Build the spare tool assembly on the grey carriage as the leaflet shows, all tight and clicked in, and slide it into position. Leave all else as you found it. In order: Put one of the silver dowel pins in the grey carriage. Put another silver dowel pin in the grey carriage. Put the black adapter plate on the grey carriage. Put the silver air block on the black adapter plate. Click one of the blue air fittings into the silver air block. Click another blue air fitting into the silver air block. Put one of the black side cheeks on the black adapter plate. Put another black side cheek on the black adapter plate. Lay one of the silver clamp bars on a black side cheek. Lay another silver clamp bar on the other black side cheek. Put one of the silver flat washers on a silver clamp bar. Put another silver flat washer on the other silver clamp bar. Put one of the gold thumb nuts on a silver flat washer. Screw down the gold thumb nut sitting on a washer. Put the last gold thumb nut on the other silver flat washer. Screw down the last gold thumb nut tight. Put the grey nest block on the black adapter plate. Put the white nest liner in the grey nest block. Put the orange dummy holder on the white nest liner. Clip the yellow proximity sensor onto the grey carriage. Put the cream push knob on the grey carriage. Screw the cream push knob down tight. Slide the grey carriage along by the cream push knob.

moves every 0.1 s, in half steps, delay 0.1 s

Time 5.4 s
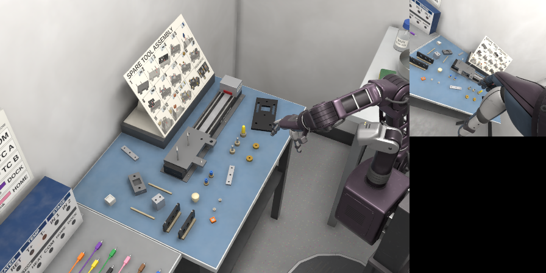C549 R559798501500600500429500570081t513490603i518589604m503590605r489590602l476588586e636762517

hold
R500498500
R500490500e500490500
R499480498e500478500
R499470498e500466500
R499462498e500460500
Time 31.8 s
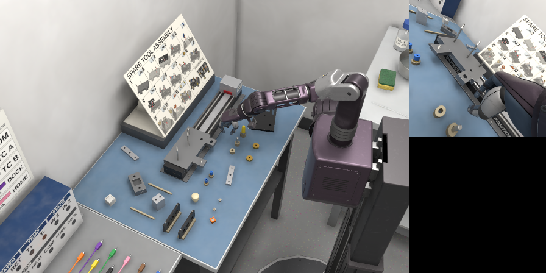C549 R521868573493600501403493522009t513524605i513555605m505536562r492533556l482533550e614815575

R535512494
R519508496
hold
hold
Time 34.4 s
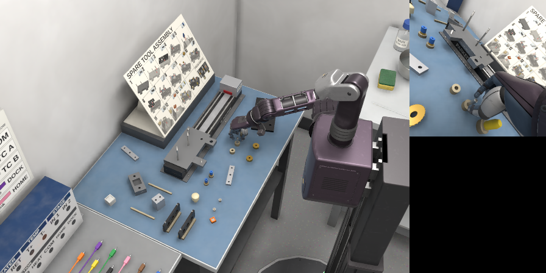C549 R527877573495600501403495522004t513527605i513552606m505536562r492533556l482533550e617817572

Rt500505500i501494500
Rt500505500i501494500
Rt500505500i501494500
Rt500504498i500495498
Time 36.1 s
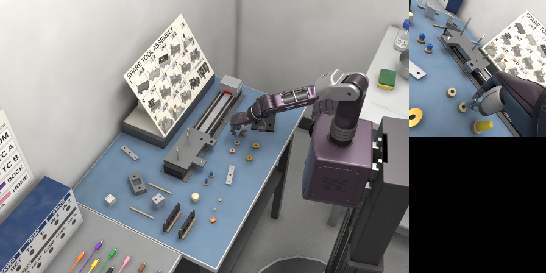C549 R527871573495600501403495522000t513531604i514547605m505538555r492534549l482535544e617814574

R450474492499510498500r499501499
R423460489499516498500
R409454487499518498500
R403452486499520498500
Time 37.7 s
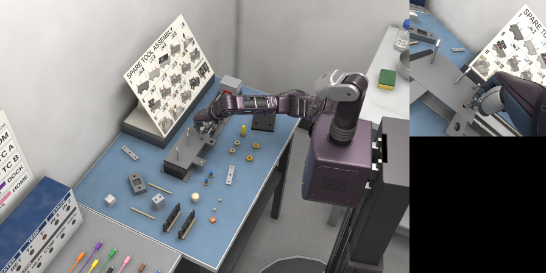C549 R492861568498600501411498546000t514532604i514547606m505538555r491535548l482535544e581827569

Rt501506498i501492497
hold
R502498499
hold
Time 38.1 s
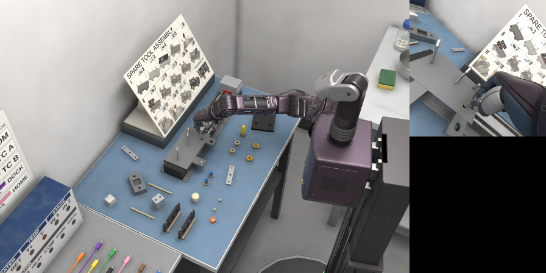C549 R492861568498600501411497546000t514531604i514547605m505538555r491535548l482535544e581827569

R502498499
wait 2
R500500497501500502500
R500504497504500502500
R500506497507500502500
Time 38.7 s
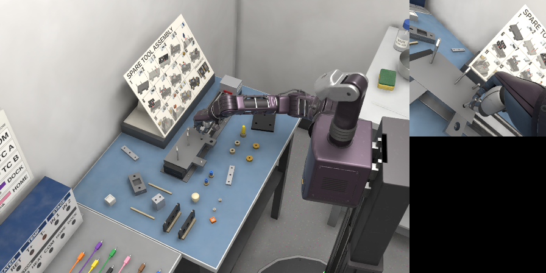C549 R493861569497600502411496546000t514531604i514547605m505538555r491535548l482535544e581828568

R500506497
R500506497
R502508499
R502508499
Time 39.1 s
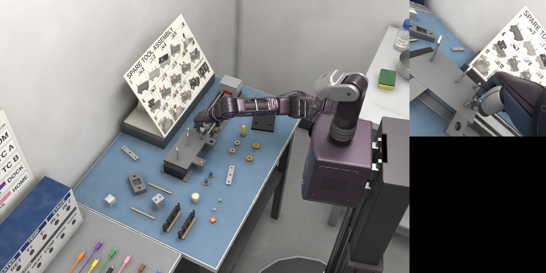C549 R493863569496600504411495546000t514531604i514547605m505538555r491535548l482535544e582828568

R500508497
R500510497
R500498497
hold
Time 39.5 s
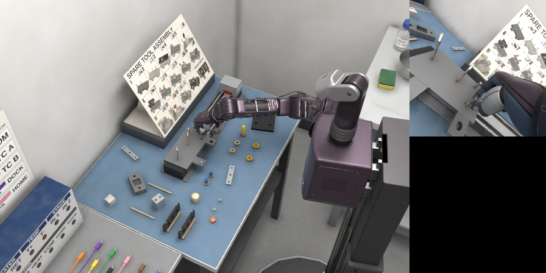C549 R493864568496600504411495546000t514531604i514547605m505538555r491535548l482535544e582829568

hold
hold
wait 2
R499496498
R500494500
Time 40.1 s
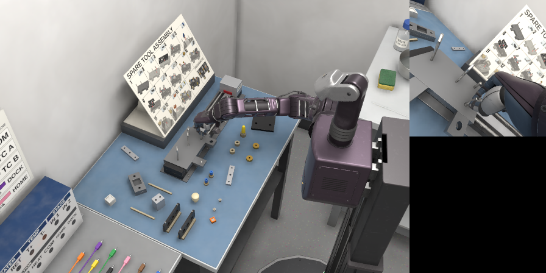C549 R493863568496600504411495546000t514532604i514546605m505538555r491535548l482535544e582829568

hold
Rt499506498
hold
hold
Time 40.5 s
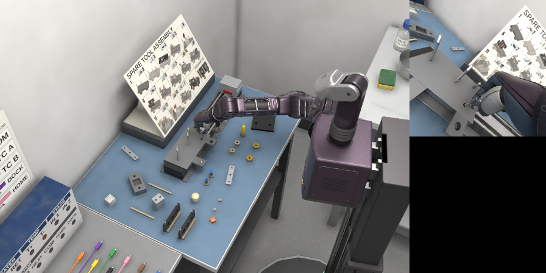C549 R493862569496600504411495546000t514532604i514545605m505538555r491535548l482535544e582828568

hold
R500498497499500498500
R496498498498500494500
R496500498498500494500
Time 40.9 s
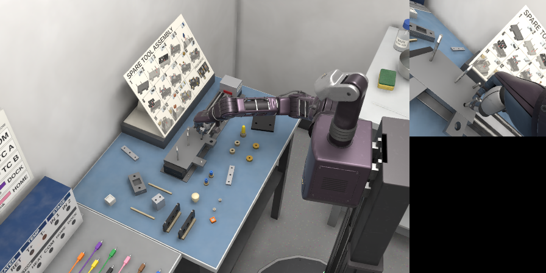C549 R493862569497600503411496546000t513531604i514547605m505538555r491535548l482535544e581828568

R497502500
R500506500
R502508499
R500508497
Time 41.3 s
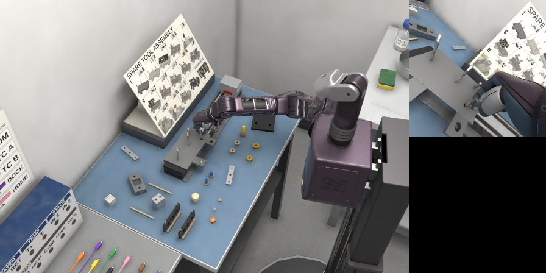C549 R492863569499600503411498546000t513531604i514547605m505538555r491535548l482535544e580828568

R500508497
R500506497502500499500
R500506497
hold
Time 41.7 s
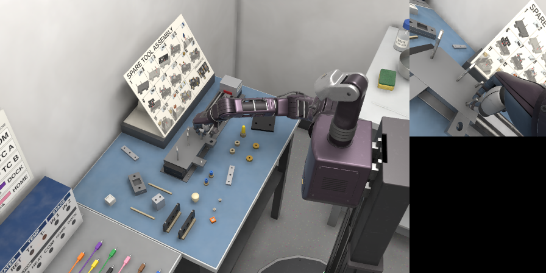C549 R492865569500600503411498546000t513531604i514547605m505538555r491535548l482535544e580829567

hold
hold
Rt501504499i501496499
Rt500501500i500499500
Rt500498500i500502500
